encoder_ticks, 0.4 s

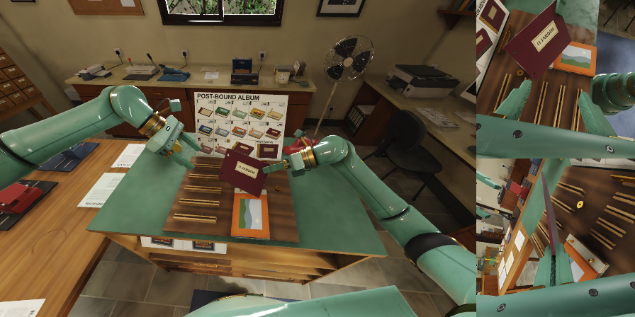R joints 25 39 -20 105 -112 82 -28, 460 -149 155, 18 85 -50, 57 -51 -64, 3. L joints 83 39 -77 91 -93 86 -79, 480 83 229, -13 -61 -78, -98 20 1, 70. Torso joints 406. Base. Head -7 46. Camera 125 -10 570, 69 -8 -72, -12 -99 0
2336,2495,1815,3241,779,2978,1731,3,2987,2489,1177,3085,987,3025,1154,70,406,0,0,2048,1969,2568

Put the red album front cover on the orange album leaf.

2091,2480,1961,3396,781,2888,1908,0,2987,2489,1177,3085,987,3024,1154,70,407,0,0,2048,1969,2569
